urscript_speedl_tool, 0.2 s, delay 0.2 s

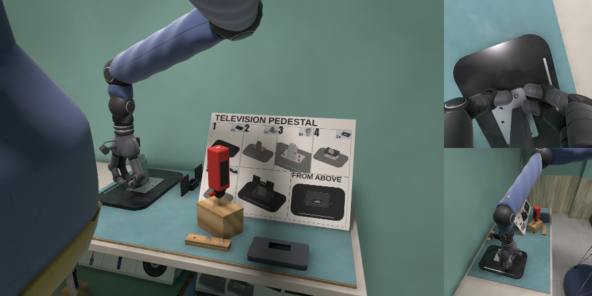R -309 428 989, -2 100 2, -73 -3 68, 16, tips 0 -20 158, 15 18 160, -15 18 160. Base. Camera 1290, 0 29 96, 100 1 0

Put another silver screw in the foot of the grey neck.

speedl(in_tool([0.068, -0.205, -0.058, 0.01, 0.03, 0.00]), a=5)
rq_move(230)
set_thumb([0.000, 0.000, 0.000])
set_index([0.000, 0.000, 0.000])
set_middle([0.000, 0.000, 0.000])
set_base([0.000, 0.000, 0.00])
